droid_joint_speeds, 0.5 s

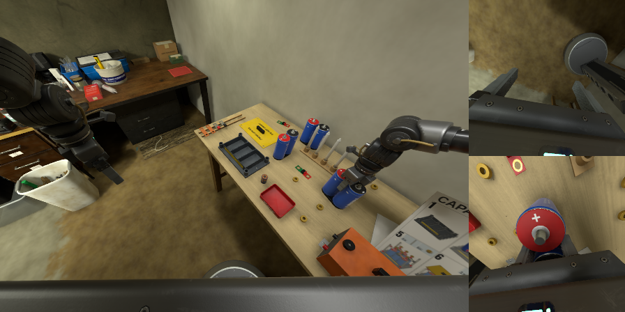R joints 100 62 -123 104 -65 -1 -71, 449 -465 107, 0 0 -100, 37 -93 0, 43. L joints 137 53 -131 129 -73 20 118, 405 370 301, 0 0 -100, -66 -75 0, 110. Torso joints 808. Base. Camera 128 -1 680, 65 -1 -76, -1 -100 0

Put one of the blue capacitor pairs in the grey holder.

[0.20, -0.19, 0.09, 0.60, -0.19, -0.01, -0.04, 0.70, 0.02, 0.00, 0.00, -0.01, -0.01, 0.02, -0.01, 0.00, -0.009, 0.000, 0.000, 0.000]
